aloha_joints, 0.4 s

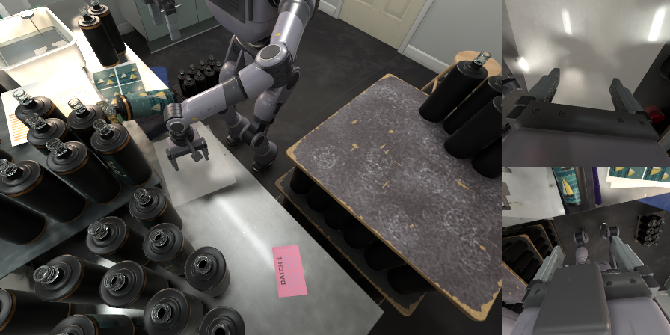R joints 118 0 -97 78 -62 89 -104, 401 47 299, 0 0 -100, 0 -100 0, 94. L joints 82 37 -106 63 94 -69 -79, 546 311 13, 0 0 -100, 96 -26 0, 94. Torso joints 335. Camera 692 775 705, -35 -39 -85, -76 65 2
[1.430, 0.641, -1.845, 1.101, 1.635, -1.201, -1.374, 1.00, 2.053, -0.008, -1.693, 1.354, -1.073, 1.560, -1.811, 1.00, 0.335]

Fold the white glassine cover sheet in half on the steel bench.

[1.437, 0.729, -1.860, 1.280, 1.584, -1.180, -1.144, 1.00, 2.053, -0.009, -1.694, 1.352, -1.074, 1.561, -1.812, 1.00, 0.334]
